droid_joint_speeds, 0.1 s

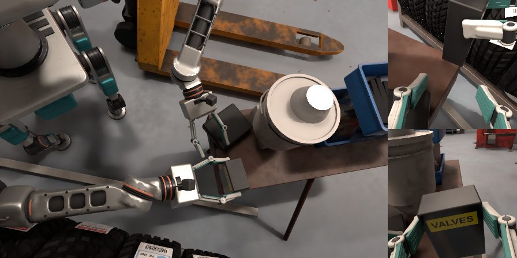R joints 101 -13 -73 56 -132 21 -23, 743 344 576, 37 87 -33, 93 -34 14, 89. L joints 46 75 -44 129 144 50 79, 634 378 499, 85 -10 -52, -11 -99 1, 81. Torso joints 5. Camera 711 184 1247, -21 22 -95, 55 83 7

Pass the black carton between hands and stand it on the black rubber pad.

[0.29, 0.09, -0.51, 0.02, 0.87, -0.32, -0.83, 0.60, -0.16, 0.05, 0.06, 0.12, -0.21, 0.10, 0.27, 0.44, 0.000]
